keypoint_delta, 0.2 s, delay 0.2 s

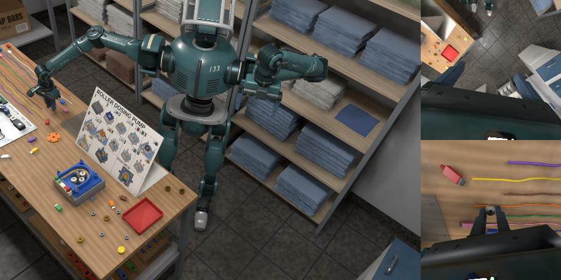R -632 1325 1392, 0 100 1, -90 -1 44, 22. L 256 816 937, 0 100 0, 99 0 -15, 110. Base. Camera 2206, 9 72 69, 99 -12 0

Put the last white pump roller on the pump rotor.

R508477485491501505507501494 B500500500
